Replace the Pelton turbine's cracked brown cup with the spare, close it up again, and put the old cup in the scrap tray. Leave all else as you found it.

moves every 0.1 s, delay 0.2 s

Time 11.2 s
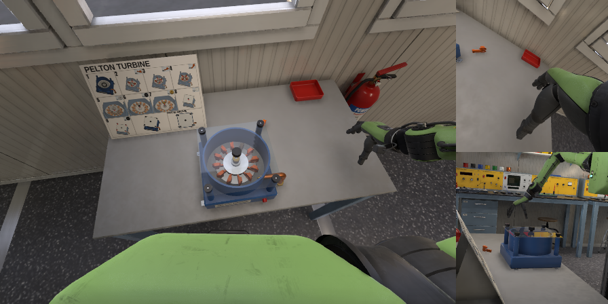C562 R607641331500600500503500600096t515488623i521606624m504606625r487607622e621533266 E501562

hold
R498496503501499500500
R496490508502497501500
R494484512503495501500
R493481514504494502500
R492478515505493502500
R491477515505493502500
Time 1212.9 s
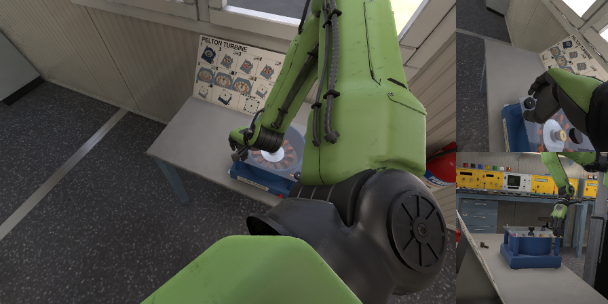C557 R509642340504600497459505591039t515520624i523575625m506574626r490542560e548528342 E463557

R499499500498492499500r500499503
R499499500497488499500t500500501r500499502
R500499500496486500500
R501500501497486501500
R501500501497485503500
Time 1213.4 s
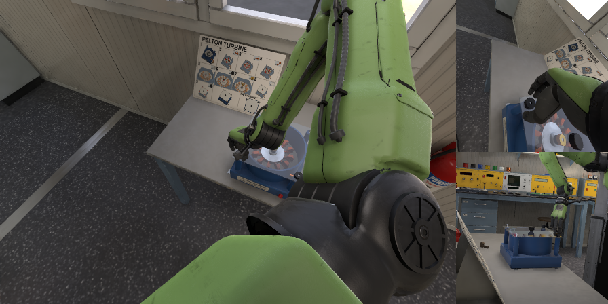C557 R509641340506600494448508585040t515520624i524574625m506574626r490540566e557528340 E463557

R501500500498484504500
R501499500500484505500
R501499500502484505500
R500500499504483504500
R500501499505482502500
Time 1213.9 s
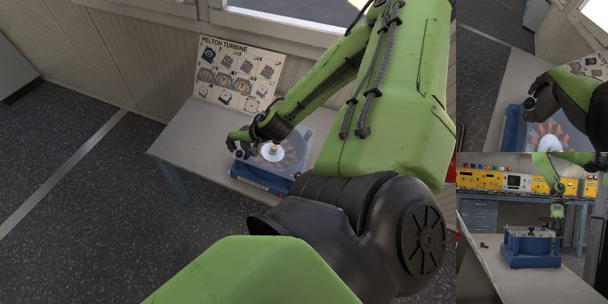C557 R509641340502600492426506567040t515520625i524574625m506574626r490540566e576534332 E463557

R499501499505482501500
R499501499504482500500
R500502500502482499500
R500502500500482500500
R500501500499482501500
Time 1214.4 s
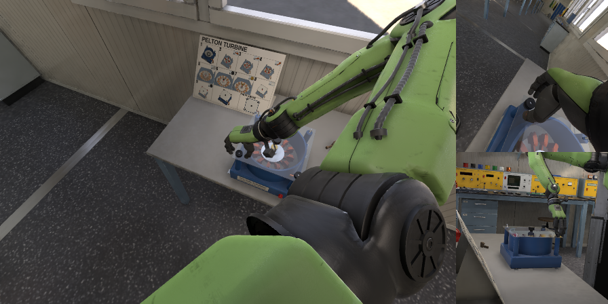C557 R509642340500600500408500539040t515520625i524574625m506574626r490540566e581537329 E463557

R500499500499482501500
R500498500499481500500
R500498500501481498500
R500499499502482498500
R500499499503482498500
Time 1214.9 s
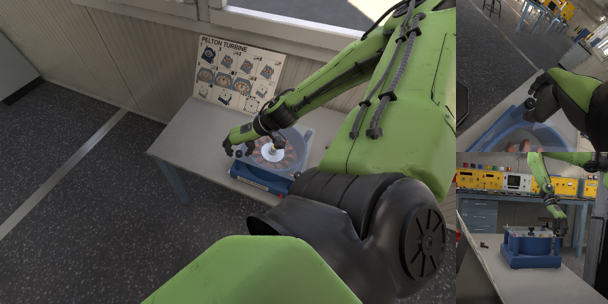C557 R510642340500600499400500506040t515520625i524574625m506574626r490540566e575534332 E463557

R500498499503482497500
R500499500503482497500
R499500499502483497500
R499500499502483497500
R499499500502483498500
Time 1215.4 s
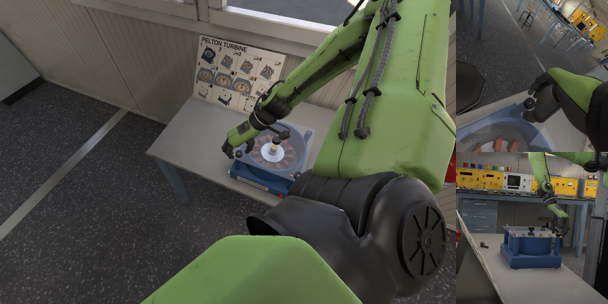C557 R510642339504600505404505473040t515520625i524574625m506574626r490540566e565529337 E463557

R500499499501484498500
R500500500500484498500
R500500500500485498500
R499500500500485498500
R499500499500486499500
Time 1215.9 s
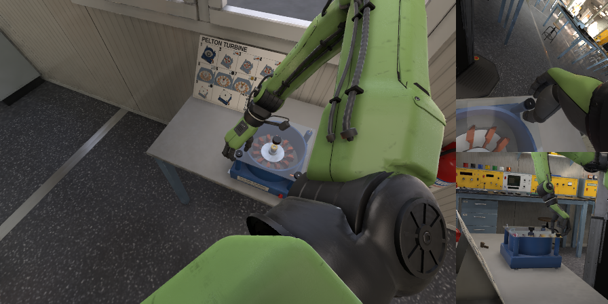C557 R510641339505599509417509446040t515520625i524574625m506574626r490540566e555525340 E463557

R500500500499487499500
R500500500499490499500
hold
R500500500500499500500
hold
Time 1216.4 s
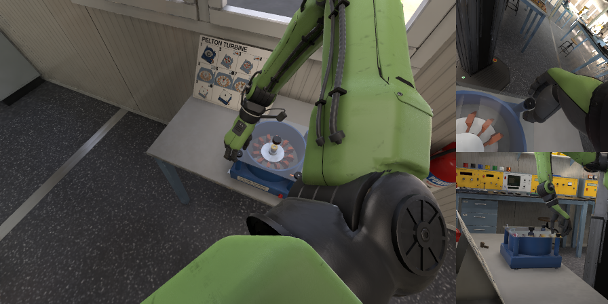C557 R511641339505599509431510428040t515520625i524574625m506574626r490540566e547524341 E463557

Rt500506500i500495500m500495500
hold
Rt500506500i500495500m500495500
Rt500505500i500495500m500494500
Rt500505500i500495500m500494500
